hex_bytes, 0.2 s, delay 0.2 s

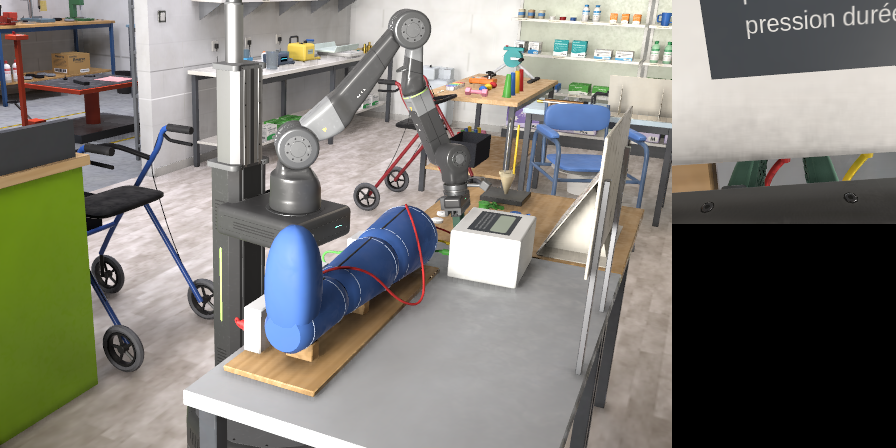R 375 681 1997, 16 98 -7, -39 0 -92, 26. Base. Camera 737, 1 31 95, 100 -3 0

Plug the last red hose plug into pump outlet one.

7AB7F76D2800800800C41800800800
